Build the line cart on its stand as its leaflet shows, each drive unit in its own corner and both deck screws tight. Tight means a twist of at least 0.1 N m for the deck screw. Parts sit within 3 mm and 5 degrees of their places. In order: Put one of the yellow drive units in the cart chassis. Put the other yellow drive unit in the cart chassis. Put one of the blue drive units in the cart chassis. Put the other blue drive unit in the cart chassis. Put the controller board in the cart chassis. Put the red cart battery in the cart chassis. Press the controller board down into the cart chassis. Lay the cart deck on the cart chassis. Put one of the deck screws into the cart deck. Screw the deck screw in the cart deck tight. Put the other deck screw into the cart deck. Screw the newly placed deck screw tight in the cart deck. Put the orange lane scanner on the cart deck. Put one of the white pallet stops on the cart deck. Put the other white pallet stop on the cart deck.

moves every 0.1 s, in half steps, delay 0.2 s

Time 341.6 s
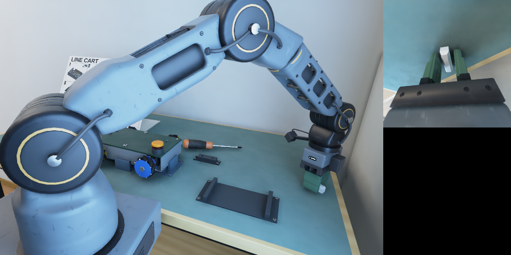C520 R583584388500600500580500561028e516491358

hold
hold
hold
hold
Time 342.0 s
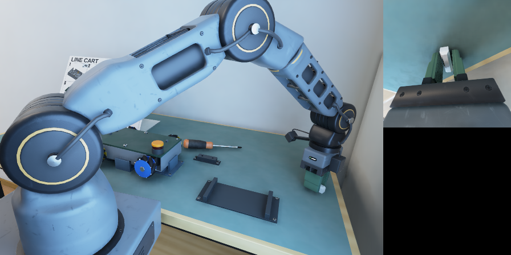C520 R583584387500600500580500561014e516491358

hold
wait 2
R498482500
R494460501
R481442504
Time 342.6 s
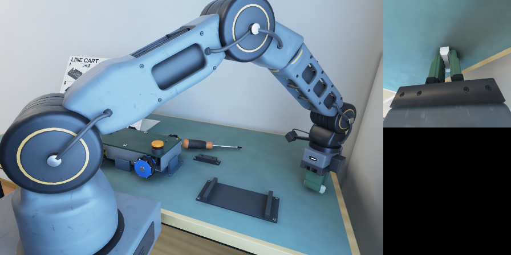C520 R583584387500600500580500561013e515490358

R469436506500502500500
R458452511500516500500
R446472513498528502500
R433482516498534502500
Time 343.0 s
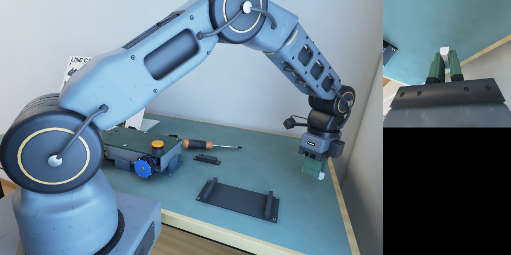C520 R578571388501600501581499559013e509480357

R425482519500534500500
R421482520500534500500
R421480520500534502500
R421480520500534502500
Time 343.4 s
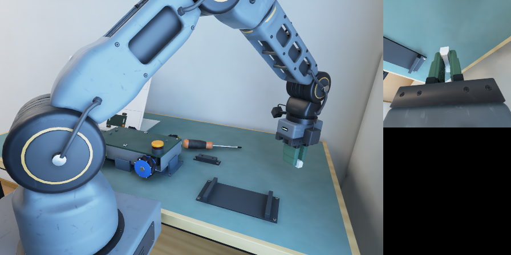C520 R563567392501600500593499536013e498471357

R419482520500534502500
R419482520500534502500
R423480518500534502500
R423480518500534502500
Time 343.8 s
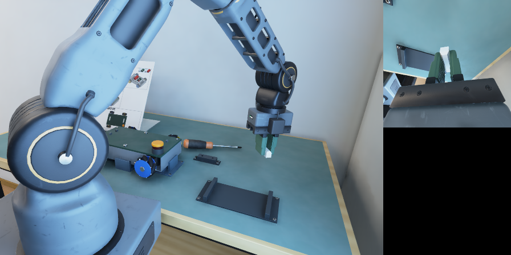C520 R545563397500600499599500510013e487463356

R421482520500534502500
R421486520500530500500
R423490520500522500500
R423494520500516502500
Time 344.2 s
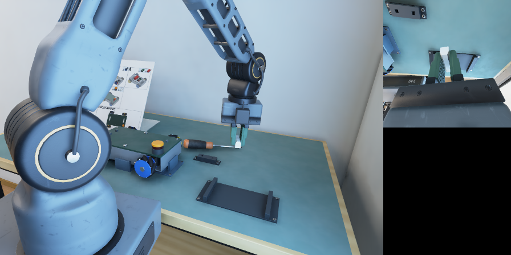C520 R527559401500600499599500484013e476458354

R421498520500512502500
R419500520500510502500
R419500520500508500500
R419500520500508500500
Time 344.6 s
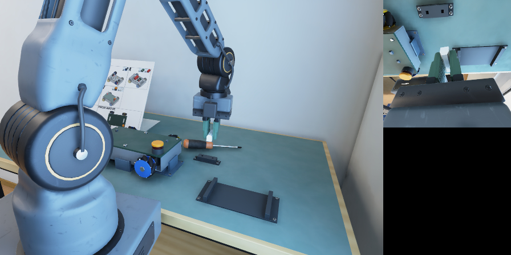C520 R509558405500600499596500472013e468456352

R419500520500510502500
R419502522500510502500
R425506521500510502500
R450518514
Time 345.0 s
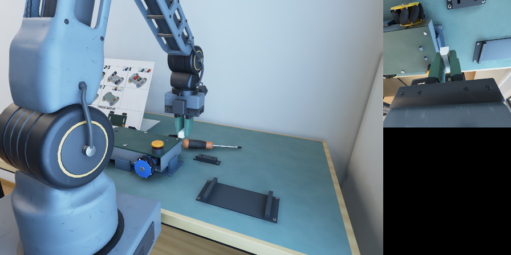C520 R491558410500600499594500465013e462454351

R475528507502502500500
R492520503
hold
hold
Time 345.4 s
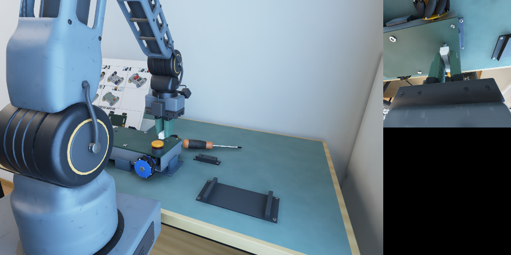C520 R482561412500600499592500461013e461455353

R502500500
hold
hold
R500504500
R502508500
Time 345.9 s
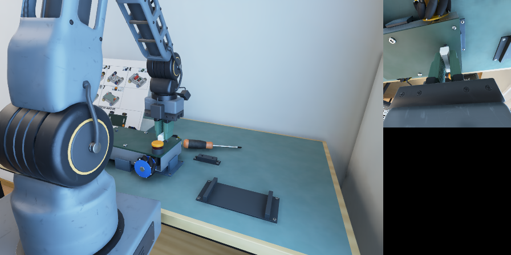C520 R482562412500600499592500461013e461455354

R502512500
R500510498
R500506498500498498500
R500502500
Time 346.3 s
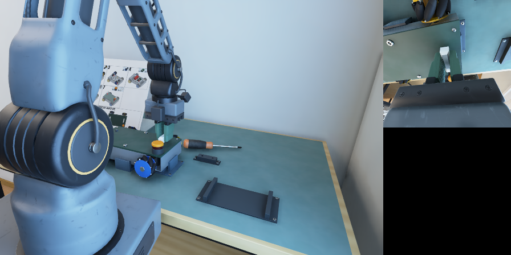C520 R482564412500600499592500461013e462455355

R500500500500500500500
hold
hold
R500500502
R498502502
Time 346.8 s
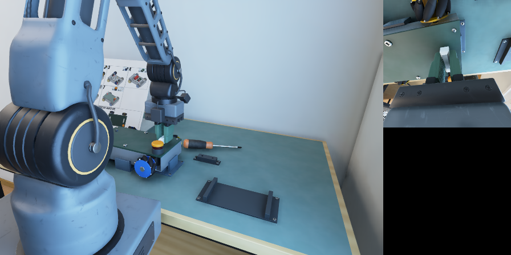C520 R482564412500600500592500462013e462455355

R498504500
R500504500
R500504500
hold
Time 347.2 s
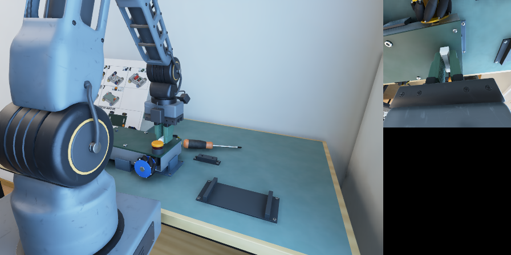C520 R482565412500600500592500462013e462456356

R500504500
R500504500
R502504500
R502504500
